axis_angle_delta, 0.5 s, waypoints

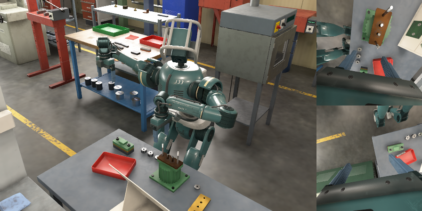R 308 -330 1165, 0 0 -100, 0 100 0, 110. L 387 159 1018, 0 0 -100, 100 1 0, 72. Base. Camera 1287 913 1867, -66 -57 -50, -65 76 0

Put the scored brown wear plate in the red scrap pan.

right position: 0.0 0.0 0.0; rotation: -0.97 0.23 -0.08 0.1
left position: 2.1 7.4 -3.3; rotation: -0.34 -0.94 -0.03 0.1
base: 0.0 0.0 0.0
